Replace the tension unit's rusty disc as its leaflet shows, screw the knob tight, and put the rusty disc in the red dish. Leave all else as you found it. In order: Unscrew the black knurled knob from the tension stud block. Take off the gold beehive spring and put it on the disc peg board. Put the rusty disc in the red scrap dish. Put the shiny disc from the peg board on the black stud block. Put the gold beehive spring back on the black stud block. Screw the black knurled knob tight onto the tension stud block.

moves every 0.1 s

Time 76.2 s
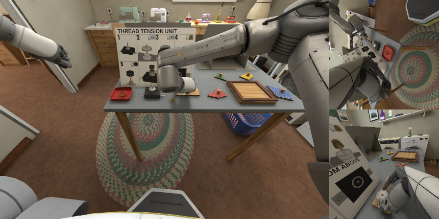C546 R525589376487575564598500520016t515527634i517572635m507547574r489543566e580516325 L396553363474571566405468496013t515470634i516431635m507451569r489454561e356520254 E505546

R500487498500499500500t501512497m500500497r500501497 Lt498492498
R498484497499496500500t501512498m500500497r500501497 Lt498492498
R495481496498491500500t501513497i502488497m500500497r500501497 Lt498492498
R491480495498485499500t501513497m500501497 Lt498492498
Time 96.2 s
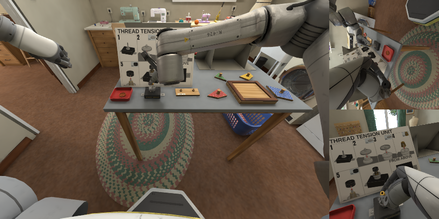C546 R487577370440573533549500587003t516537634i518564636m507548568r489546560e585513322 L396553363474571566405468496013t515470634i516431635m507451569r489454561e356520254 E505546

R501506498 Lt498492498
R501505499 Lt498492498
R501505499 Lt498492498
R501505499 Lt498492498
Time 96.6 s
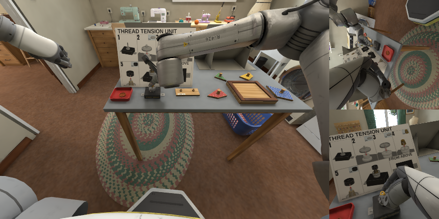C546 R487579370440573533549500587003t516537634i518564636m507548568r489546560e585514323 L396553363474571566405468496013t515470634i516431635m507451569r489454561e356520254 E505546

R501505499 Lt498492498
R501504498 Lt498492498
R501504498 Lt498492498
R501503499 Lt498492498
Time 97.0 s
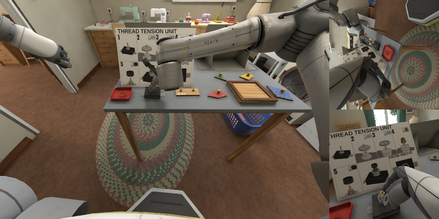C546 R487582370440573533549500587003t516537634i518565636m507548568r489546560e584516324 L396553363474571566405468496013t515470634i516431635m507451569r489454561e356520254 E505546

R501502499 Lt498492498
Lt498492498
Lt498492498
Lt498492498
Lt498492498
Lt498492498
Lt498492498
Lt498492498
Lt498492498
Lt498492498
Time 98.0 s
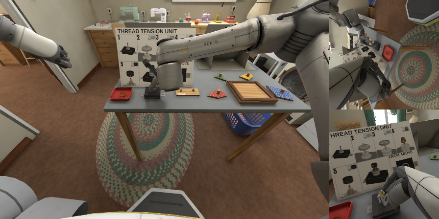C546 R487582370440573533549500587003t516537634i518564636m507548568r489546560e584516324 L396553363474571566405468496013t515470634i516431635m507451569r489454561e356520254 E505546

Rt502508498i501492497 Lt498492498
Rt500501500i500499500 Lt498492498
R501499499500499500500t500499500i500501500 Lt498492498
Lt498492498
